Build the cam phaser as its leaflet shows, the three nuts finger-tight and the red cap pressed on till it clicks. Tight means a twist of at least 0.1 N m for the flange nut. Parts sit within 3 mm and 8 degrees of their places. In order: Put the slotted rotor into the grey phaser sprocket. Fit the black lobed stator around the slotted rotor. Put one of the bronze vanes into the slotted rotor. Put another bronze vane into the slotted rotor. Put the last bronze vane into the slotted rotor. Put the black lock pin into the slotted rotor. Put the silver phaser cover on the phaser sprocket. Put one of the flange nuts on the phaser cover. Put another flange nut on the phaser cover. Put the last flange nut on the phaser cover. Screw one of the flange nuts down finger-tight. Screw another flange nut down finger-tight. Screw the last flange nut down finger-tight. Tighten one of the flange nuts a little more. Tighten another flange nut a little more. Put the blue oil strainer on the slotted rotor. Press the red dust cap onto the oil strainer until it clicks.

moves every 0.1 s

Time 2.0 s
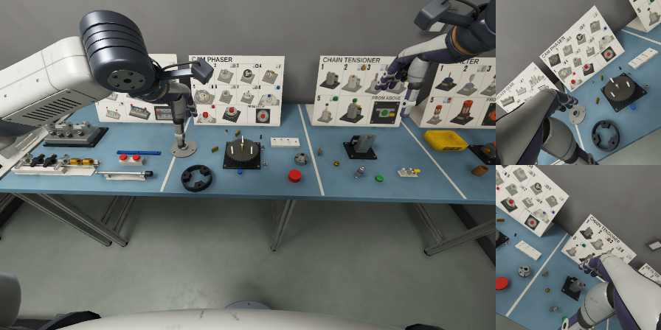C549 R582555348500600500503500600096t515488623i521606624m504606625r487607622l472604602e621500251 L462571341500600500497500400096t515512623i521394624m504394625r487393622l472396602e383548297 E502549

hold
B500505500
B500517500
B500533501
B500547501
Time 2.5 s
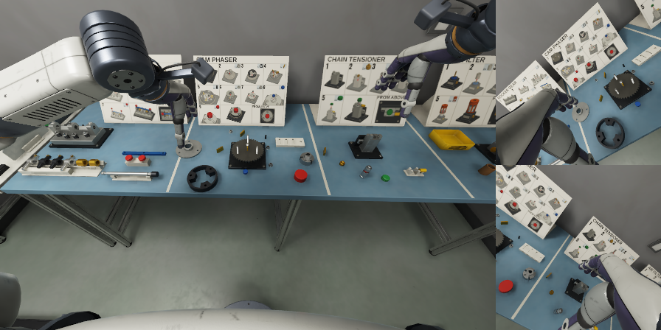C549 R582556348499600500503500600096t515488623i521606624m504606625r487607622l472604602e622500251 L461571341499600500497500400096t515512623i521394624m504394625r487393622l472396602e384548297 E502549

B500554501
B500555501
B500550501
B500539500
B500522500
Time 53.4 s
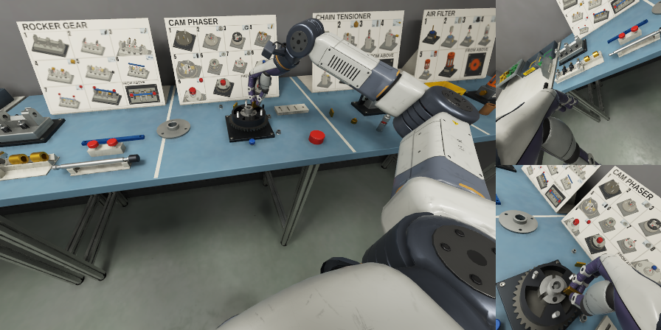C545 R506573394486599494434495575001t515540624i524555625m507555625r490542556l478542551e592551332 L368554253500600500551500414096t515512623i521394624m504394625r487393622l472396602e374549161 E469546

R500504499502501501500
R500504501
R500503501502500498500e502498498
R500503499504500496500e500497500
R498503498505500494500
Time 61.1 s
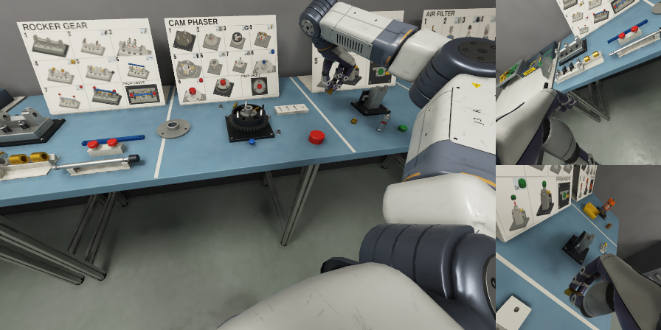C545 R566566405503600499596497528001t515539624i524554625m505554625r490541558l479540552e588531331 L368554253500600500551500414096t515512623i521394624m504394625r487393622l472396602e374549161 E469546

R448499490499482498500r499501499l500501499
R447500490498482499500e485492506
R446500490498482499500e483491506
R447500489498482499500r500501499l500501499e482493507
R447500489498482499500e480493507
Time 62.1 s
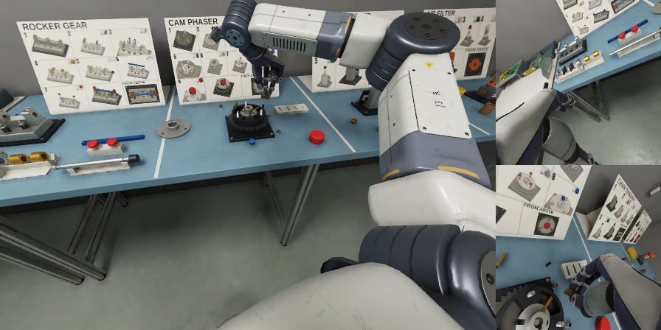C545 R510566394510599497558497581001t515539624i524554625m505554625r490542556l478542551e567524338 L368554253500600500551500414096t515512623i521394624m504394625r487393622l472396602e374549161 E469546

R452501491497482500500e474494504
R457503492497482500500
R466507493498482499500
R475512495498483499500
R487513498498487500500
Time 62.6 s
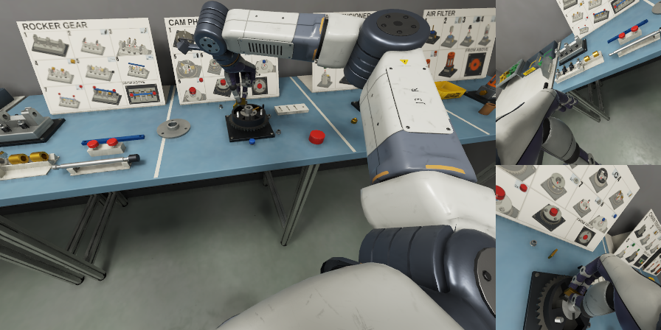C545 R492570391514599496530500595001t515539624i524554625m505554625r490542556l478542551e557524340 L368554253500600500551500414096t515512623i521394624m504394625r487393622l472396602e374549161 E469546

R495512499499493500500
R499507499500497500500
R500503499500499501500
hold
hold
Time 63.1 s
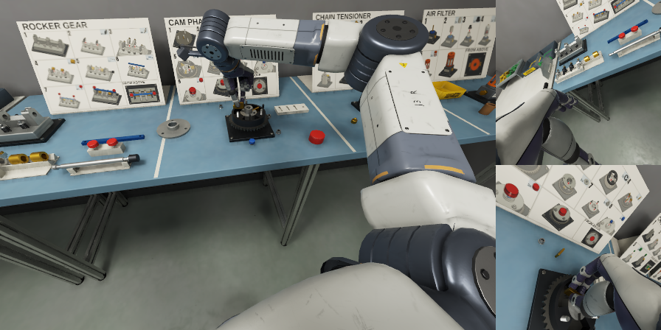C545 R491572390513599496526501597001t515539624i524554625m505554625r490542556l478542551e558525341 L368554253500600500551500414096t515512623i521394624m504394625r487393622l472396602e374549161 E469546

hold
hold
R500501500504501499500
R499503499507501498500
R499504499
R500504500502500500500
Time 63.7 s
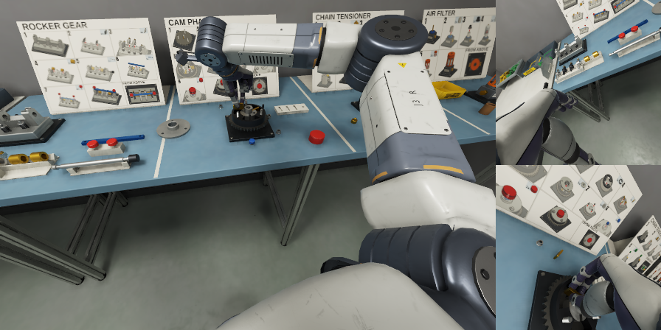C545 R491573390515599502526494596001t515539624i524554625m505554625r490542556l478542551e557526341 L368554253500600500551500414096t515512623i521394624m504394625r487393622l472396602e374549161 E469546

R500504500
R500503500501500502500
R501503500502500505500
R503503499502500508500
R503504499502500508500
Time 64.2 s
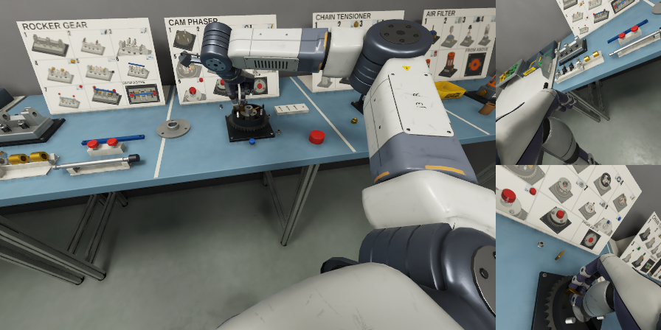C545 R491575390508600504527494596001t515538624i524554625m505554625r490542556l478542551e561527341 L368554253500600500551500414096t515512623i521394624m504394625r487393622l472396602e374549161 E469546

R503505499502500507500e513502498
R501503499501500504500
hold
R500500500
hold
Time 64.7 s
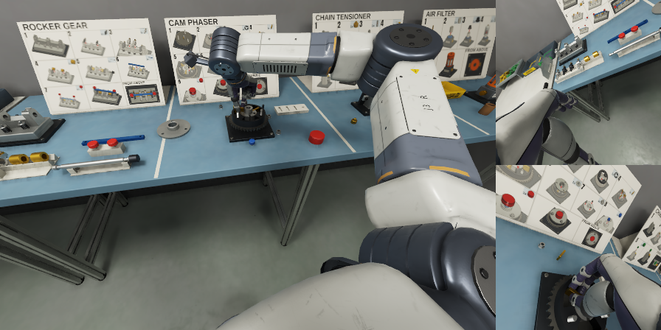C545 R492577390502600506527494596001t515539624i524554625m505554625r490542556l478542551e565528340 L368554253500600500551500414096t515512623i521394624m504394625r487393622l472396602e374549161 E469546

hold
hold
Rt501509497i499495498m500496498r500501500
Rt499500500i500499500m500499500r500500499
Rt500498500i500502500m500502500r500499500
Rt500496500i500504500m500504500r500499500
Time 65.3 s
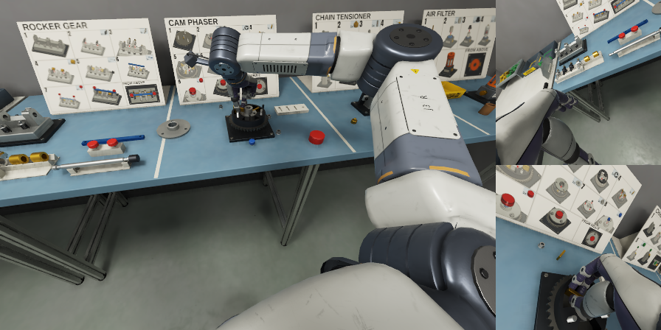C545 R492577390502600506527494596005t514536624i524555625m505556625r490541556l478542551e565528340 L368554253500600500551500414096t515512623i521394624m504394625r487393622l472396602e374549161 E469546

Rt500494500i500509500m500508500r500499502l500499501
Rt500494500r500499503l501497503
Rt500496500i500505500m501505500r500499507l501498505
hold
R500498500m501503501l500500502
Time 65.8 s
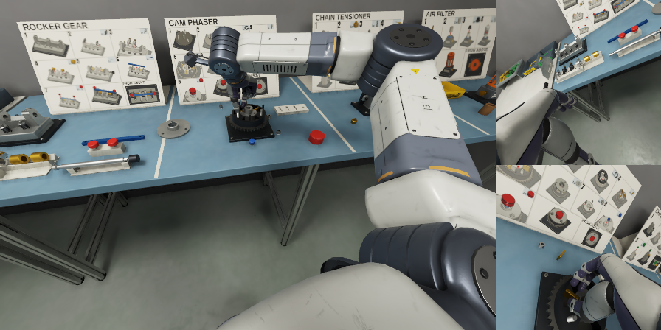C545 R492576390502600506527494596017t515531624i524563625m506562625r490540563l479539556e565528340 L368554253500600500551500414096t515512623i521394624m504394625r487393622l472396602e374549161 E469546

R500495501m501503501r500500502l500500502
R500490501r500500502
R500486500r500500502
R499483503500498500500m500499500r500500502l500500502
R498482510500495500500
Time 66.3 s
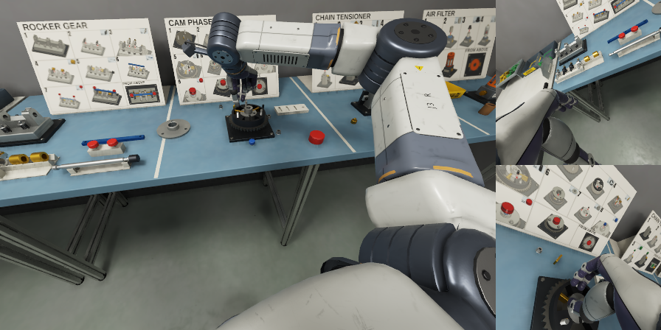C545 R491570391502600506525494597018t515530624i524563625m507564625r490540565l478539558e564526340 L368554253500600500551500414096t515512623i521394624m504394625r487393622l472396602e374549161 E469546

R497485519500486500500
R495491527500473499500l501500501
R495497533500465499500e512508499
R495500536499461499500e508510501
R494501536499461499500e501512503
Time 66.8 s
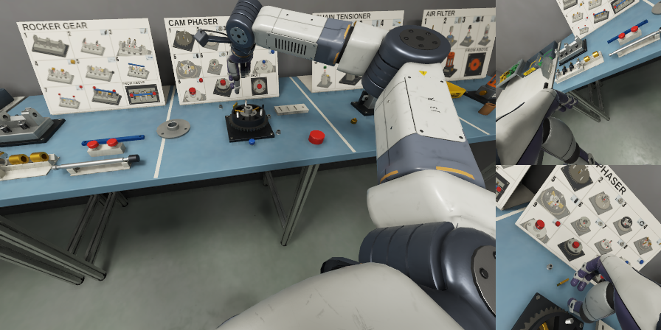C545 R489567407501600505472496596018t515530624i524563625m507563625r490540566l479539559e567529339 L368554253500600500551500414096t515512623i521394624m504394625r487393622l472396602e374549161 E469546

R494503534500461499500
R495508529500461500500
R496514524499461500500
R497519516498461499500
R498519509498461499500
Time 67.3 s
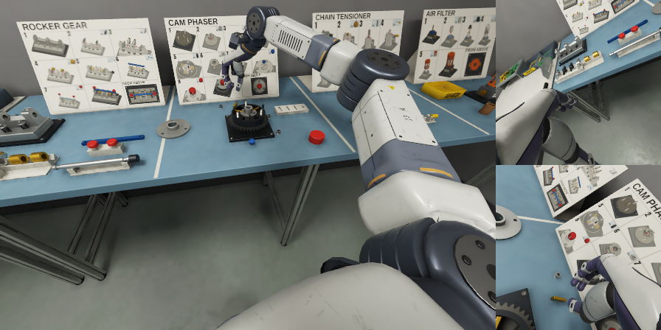C545 R486573418500600502417499555018t515530624i524563625m507563625r490540566l479539559e560538343 L368554253500600500551500414096t515512623i521394624m504394625r487393622l472396602e374549161 E469546

R499518504498465500500
R500515502499473500500
R500511500500483500500
R500505500500492500500
R500501500
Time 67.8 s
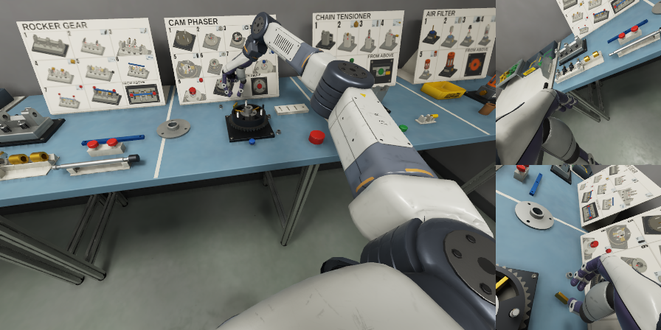C545 R486578419500600500403500524018t515530624i524563625m507563625r490540566l479539559e547543345 L368554253500600500551500414096t515512623i521394624m504394625r487393622l472396602e374549161 E469546

hold
hold
R501509501500504499500
R501518501500508500500
R501523501500509500500e517507500
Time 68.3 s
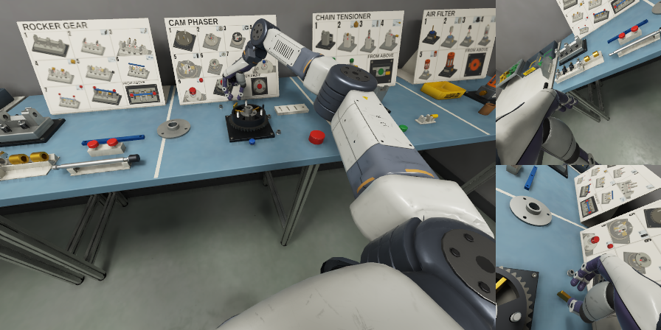C545 R486583419500600500405500531018t515530624i524563625m507563625r490540566l479539559e550545346 L368554253500600500551500414096t515512623i521394624m504394625r487393622l472396602e374549161 E469546

R500521501500508500500
R499516500500505500500
R500512500
R500506500
hold
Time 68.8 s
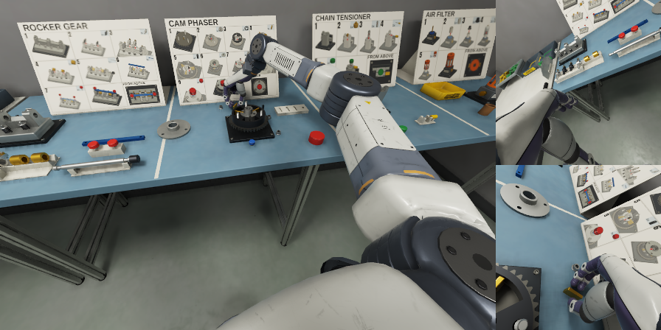C545 R486590420500600500407500536018t515530624i524563625m507563625r490540566l479539559e553548345 L368555253500600500551500414096t515512623i521394624m504394625r487393622l472396602e374549161 E469546

R500500500
hold
Rt500504500i500495500m500495500
hold
Ri500495500m500494500
Rt500504500i500495500m500494500
